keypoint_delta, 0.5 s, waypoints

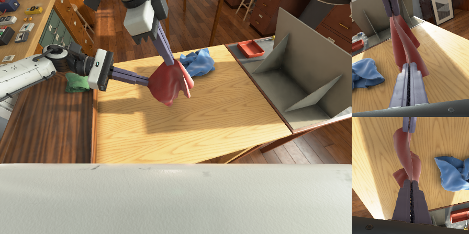R -20 263 354, 32 94 15, 6 -18 98, 3. L -113 357 357, 93 37 1, -6 17 -98, 2. Base. Head 0 60. Camera 506, 0 87 50, 100 0 0

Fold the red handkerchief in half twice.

R498500521477504518476504509 L481480517489525520487525511 B500500500
